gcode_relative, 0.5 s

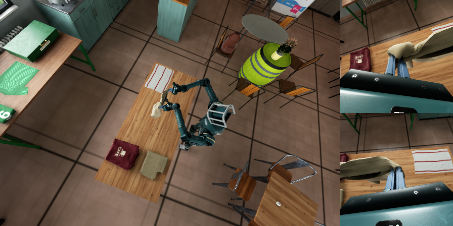R 631 -130 1339, 68 0 -73, 13 -98 12, 3. L 631 95 1338, 68 0 -73, -36 -87 -34, 8. Base. Camera 519 678 2724, 0 -37 -93, -92 -37 15

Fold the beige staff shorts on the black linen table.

T1 G91 G1 X64.9 Y-23.3 Z-5.9 A-0.1 B-3.7 C0.3 S2.4
T2 G91 G1 X66.1 Y-22.3 Z-6.2 A0.2 B-3.1 C-0.1 S4.9
